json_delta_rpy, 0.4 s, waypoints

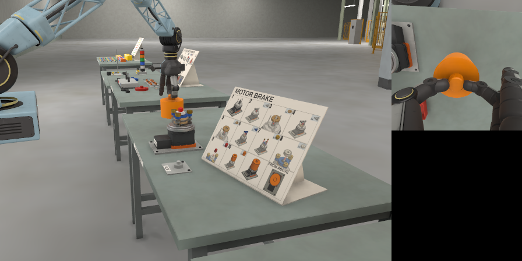R 759 426 165, 0 0 -100, 13 99 0, 26, tips 0 -27 157, 30 108 171, 0 23 159, -30 108 170. Base. Camera 186 -1097 472, 40 87 -28, 91 -42 0

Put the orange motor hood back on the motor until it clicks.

{"arm": {"position": {"x": -25.4, "y": -113.7, "z": 91.2}, "rotation": {"roll": 0.0, "pitch": 0.3, "yaw": 0.0}, "grip": 0.08, "thumb": {"thumb_x": 0.0, "thumb_y": 14.0, "thumb_z": -6.9}, "index": {"index_x": 0.0, "index_y": 0.6, "index_z": -0.8}, "middle": {"middle_x": 0.0, "middle_y": -21.9, "middle_z": -11.2}, "ring": {"ring_x": 0.0, "ring_y": 0.9, "ring_z": -0.7}}, "base": {"forward": 0.1, "left": 0.0, "turn_left": 0.0}}
